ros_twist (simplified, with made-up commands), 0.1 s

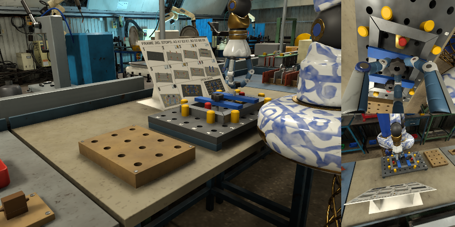R 221 -288 120, 0 0 -100, -49 87 0, 32, tips 0 -25 146, 20 11 146, -20 11 146. Base. Camera 432 638 298, 2 -96 -29, -100 -1 -2

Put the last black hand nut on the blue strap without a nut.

twist: {linear: {x: 0.001, y: 0.005, z: -0.010}, angular: {x: 0.00, y: 0.00, z: 0.00}}
gripper: {position: 0.017}
thumb: {thumb_x: 0.000, thumb_y: 0.000, thumb_z: 0.000}
index: {index_x: 0.000, index_y: 0.000, index_z: 0.000}
middle: {middle_x: 0.000, middle_y: 0.000, middle_z: 0.000}
cmd_vel: {linear: {x: 0.000, y: 0.000}, angular: {z: 0.00}}
